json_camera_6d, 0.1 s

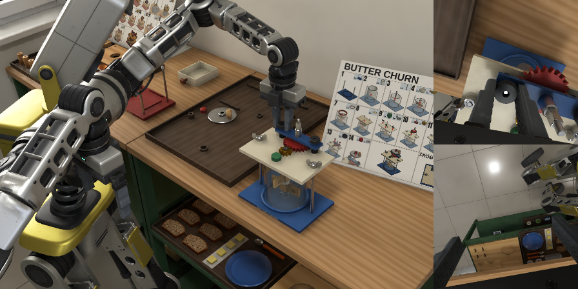R -212 101 988, 7 81 58, -71 -37 60, 110. L 175 -55 1371, 7 81 58, 77 32 -55, 25. Base. Camera 970, -7 -81 -58
{"right": {"position": [-0.212, 0.101, 0.988], "rotation": [-0.702, 0.452, -0.551, -0.709, -0.367, 0.603], "gripper": 0.110}, "left": {"position": [0.175, -0.055, 1.371], "rotation": [0.633, -0.486, 0.603, 0.771, 0.322, -0.550], "gripper": 0.025}, "base": [0.000, 0.000, 0.000]}

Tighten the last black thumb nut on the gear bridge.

{"right": {"position": [-0.212, 0.100, 0.989], "rotation": [-0.702, 0.452, -0.551, -0.709, -0.366, 0.603], "gripper": 0.110}, "left": {"position": [0.174, -0.055, 1.372], "rotation": [0.672, -0.471, 0.571, 0.737, 0.350, -0.578], "gripper": 0.000}, "base": [0.000, 0.000, 0.000]}
